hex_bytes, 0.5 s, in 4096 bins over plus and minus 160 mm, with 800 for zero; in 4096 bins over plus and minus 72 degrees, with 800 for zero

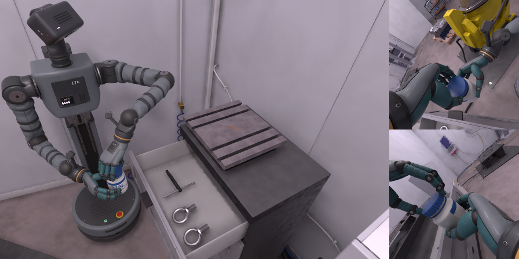R -274 810 610, 96 14 25, 25 6 -97, 63, tips 10 9 124, 21 85 125, 3 87 125, -12 88 122, -28 79 109. L -275 733 611, 3 100 0, 61 -2 80, 52, tips 15 -15 124, 21 -83 125, 4 -81 125, -12 -75 122, -28 -83 110. Camera 1017, 3 65 76, 100 -4 0

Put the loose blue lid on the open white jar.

8048007FE7FD7FB8028088008008008008008008008008008008008008008008007EF7DE8057FB806D1C9D3800800800800800800800800800800800800800800800
